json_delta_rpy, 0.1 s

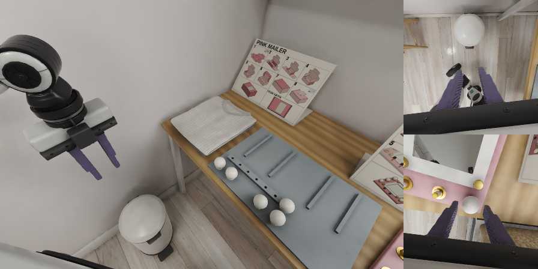R 213 -764 83, 0 0 -100, 79 -62 0, 56. L 319 303 224, 0 0 -100, 86 -51 0, 36. Base. Camera 148 19 588, 67 16 -73, 23 -97 0

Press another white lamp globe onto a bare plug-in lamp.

{"right": {"position": {"x": 3.8, "y": 10.6, "z": 7.6}, "rotation": {"roll": 0.0, "pitch": 0.0, "yaw": -1.2}}}
